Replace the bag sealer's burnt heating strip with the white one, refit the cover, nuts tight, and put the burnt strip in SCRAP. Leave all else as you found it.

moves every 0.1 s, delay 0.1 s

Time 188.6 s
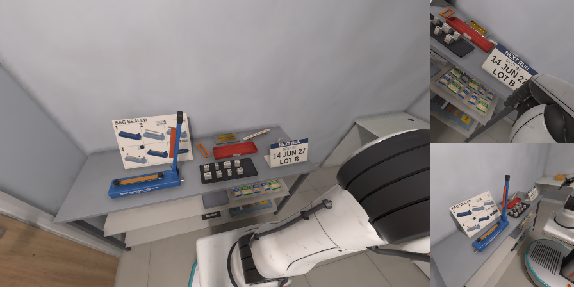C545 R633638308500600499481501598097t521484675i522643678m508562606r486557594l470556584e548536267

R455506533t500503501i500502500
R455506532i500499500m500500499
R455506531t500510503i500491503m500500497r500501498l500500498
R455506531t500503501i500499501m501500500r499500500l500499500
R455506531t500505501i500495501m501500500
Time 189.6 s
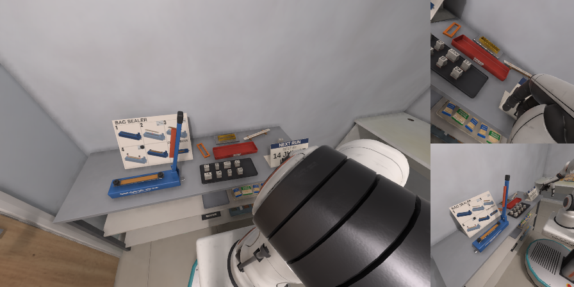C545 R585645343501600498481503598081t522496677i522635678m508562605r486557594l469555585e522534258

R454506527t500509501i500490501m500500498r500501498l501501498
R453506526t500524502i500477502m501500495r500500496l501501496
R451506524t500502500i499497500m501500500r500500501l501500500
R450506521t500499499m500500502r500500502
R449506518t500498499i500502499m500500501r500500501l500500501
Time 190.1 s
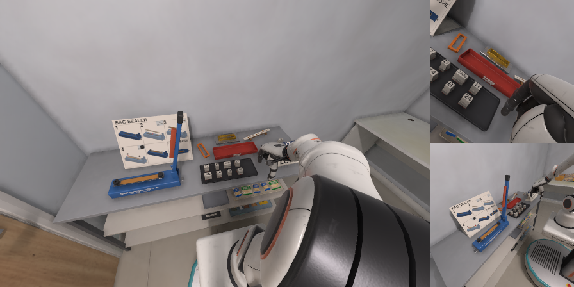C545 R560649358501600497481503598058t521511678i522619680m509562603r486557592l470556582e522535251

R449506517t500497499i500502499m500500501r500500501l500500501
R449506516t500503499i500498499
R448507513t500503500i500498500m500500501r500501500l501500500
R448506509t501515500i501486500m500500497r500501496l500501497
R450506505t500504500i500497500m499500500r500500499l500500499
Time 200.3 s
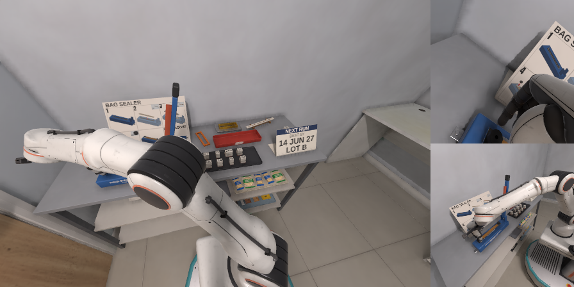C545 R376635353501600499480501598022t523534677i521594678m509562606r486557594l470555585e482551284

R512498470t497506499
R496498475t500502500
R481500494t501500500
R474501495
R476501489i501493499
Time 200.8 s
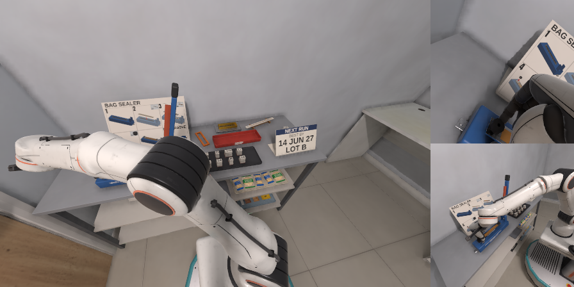C545 R373635345501600500480501598020t521539677i520600679m509562606r486557594l470555585e482550281

R482499508i502492499
R489498531i501491499
R507499526i500498500
R522499506i499501500
R528498504
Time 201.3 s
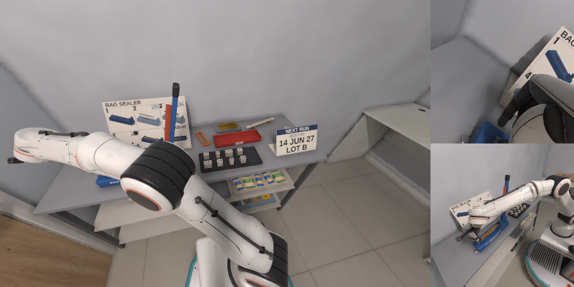C545 R369635351501600498480502598017t525539677i522592678m509561606r486557594l470555585e475556285

R527498509
R521498491t495504499i500501500
R511498469t497506499
R495498475t500502499
R481499494t501500500
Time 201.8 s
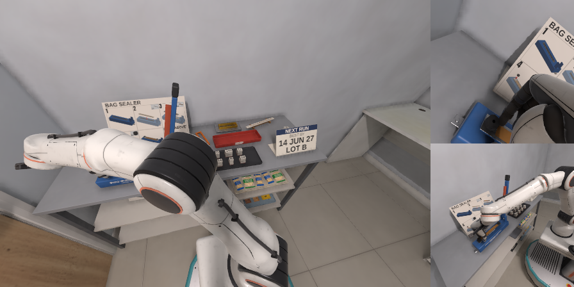C545 R378635345500600499480501598019t520539677i521597678m509562606r486557594l470555585e485548281

R475500494
R477500489i502493499
R484500508i501491499
R490500531i500492499
R496500528i499499500
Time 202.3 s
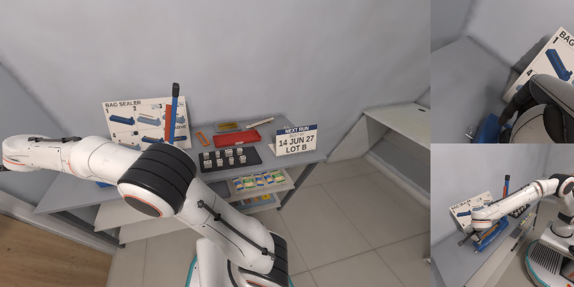C545 R367635347501600500480501598017t521538677i522593678m509561606r486557594l470555585e476555282

R499499511i499502500
Ri500502500
hold
R503499500i500501500
R512498497
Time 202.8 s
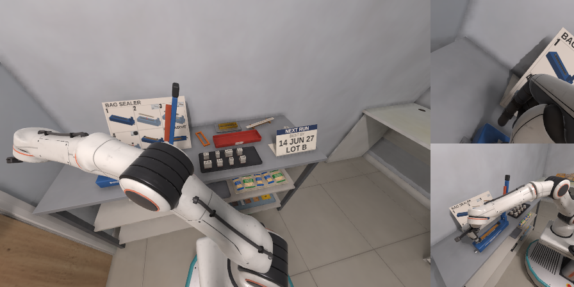C545 R366635352501600499480501598018t521539677i522593678m509562606r486557594l470555585e474558285

R523498496
R527498504
R526499510t495502499
R520499492t495506499
R512499469t497507499
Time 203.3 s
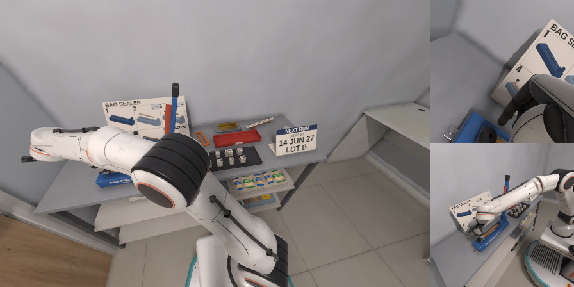C545 R377635353500600499480501598020t521536677i522594678m509562606r486557594l470555585e482551284

R495498474t500501500
R481499493
R474500494
R476500489t501499500i501494499
R481499508i501492499
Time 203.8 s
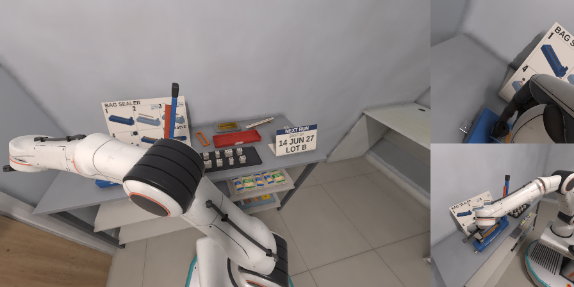C545 R370635344501600499480501598020t521539677i521600679m509562606r486557594l470555585e480552281

R489500531i501492499
R506500526i500499500
R521499507
R527499504
R527499510t494501500i499501500
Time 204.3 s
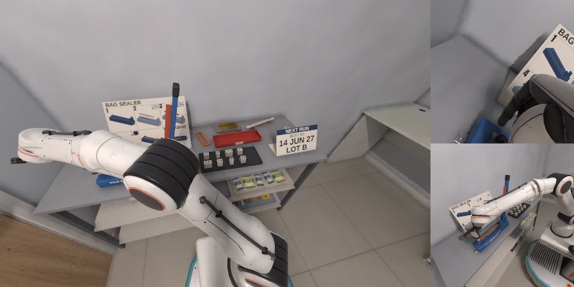C545 R371635351501600499480501598020t526536677i522593678m509561606r486557594l470555585e478554285

R521500492
R512500469t496508499i500501500
R496499474t500502499
R482499493t501500500
R476500493i501495499
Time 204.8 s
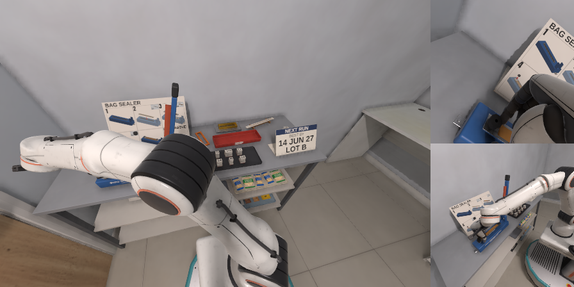C545 R376635345500600500480500598019t520540676i521599679m509562606r486557594l470555585e484549281

R477499488i501493499
R483499507i501491499
R491499530i501492499
R508500526i500499500
R522499508i499502500
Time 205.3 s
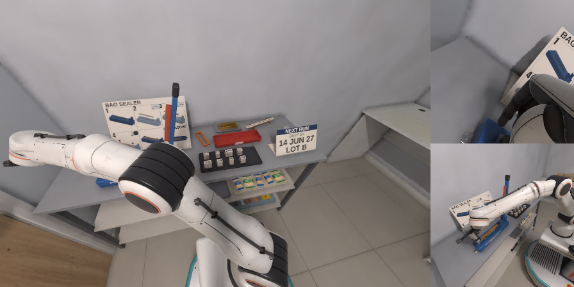C545 R367636351502600499480501598017t521539677i522592678m509561606r486557594l470555585e475556284

R527499505
R526499510
R520499492t495505499i500501500
R512498469t497506498
R495498474t500501499
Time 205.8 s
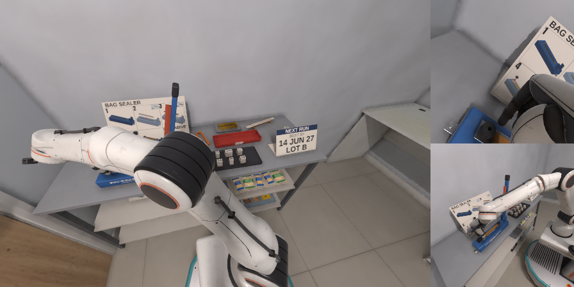C545 R378636349500600499480501598018t520538677i522594678m509562606r486557594l470555585e484549283

R481500492t501500500
R474501494
R475501488i501494499
R481500507i501491499
R490499530i501491499
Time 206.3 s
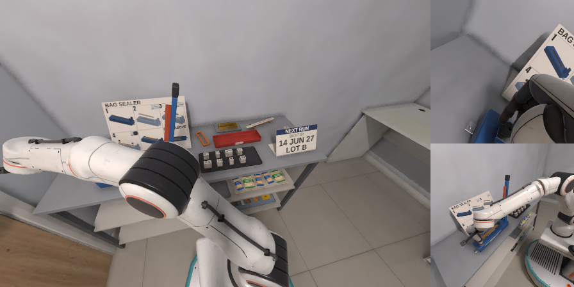C545 R368635343501600499480501598019t521539676i521597678m509562606r486557594l470555585e478553281

R506499525i500498500
R521499506i500501500
R526498505t499500500
R525498511
R519499493t495504499
